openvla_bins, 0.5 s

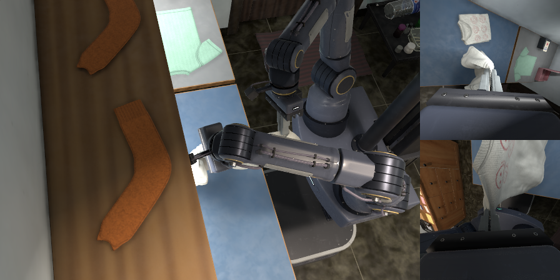R 195 -30 1125, 10 75 66, -39 -58 72, 2. L -19 27 1088, -34 9 94, -27 -96 -1, 4. Base. Camera 1450, 7 -44 -90

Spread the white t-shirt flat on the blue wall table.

128 127 128 128 129 128 0 127 127 128 128 128 128 0 128 128 128
